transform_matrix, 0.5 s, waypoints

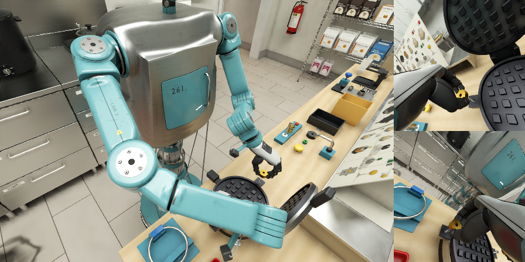R 442 -156 923, -7 2 -100, -96 26 7, 22, tips 15 27 124, 21 65 125, 4 63 124. L 447 81 922, 7 4 -100, -88 -48 -8, 20, tips 16 -28 124, 21 -63 125, 4 -65 125. Base. Camera 578 -392 1495, -53 52 -67, 68 73 4
right matrix: -0.265 -0.962 -0.070 0.442 -0.964 0.264 0.017 -0.156 0.002 0.072 -0.997 0.923; gripper: 0.022; thumb: 0.015 0.027 0.124; index: 0.021 0.065 0.125; middle: 0.004 0.063 0.124
left matrix: 0.479 -0.875 0.066 0.447 -0.878 -0.478 0.039 0.081 -0.002 -0.076 -0.997 0.922; gripper: 0.020; thumb: 0.016 -0.028 0.124; index: 0.021 -0.063 0.125; middle: 0.004 -0.065 0.125
base: 0.000 0.000 0.000

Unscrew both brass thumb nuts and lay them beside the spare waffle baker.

right matrix: -0.493 -0.868 -0.064 0.423 -0.870 0.492 0.033 -0.156 0.002 0.072 -0.997 0.923; gripper: 0.007; thumb: 0.018 0.042 0.120; index: 0.020 0.054 0.122; middle: 0.004 0.061 0.123
left matrix: 0.271 -0.960 0.073 0.426 -0.963 -0.270 0.022 0.083 -0.002 -0.076 -0.997 0.922; gripper: 0.006; thumb: 0.015 -0.038 0.122; index: 0.021 -0.059 0.124; middle: 0.004 -0.060 0.123
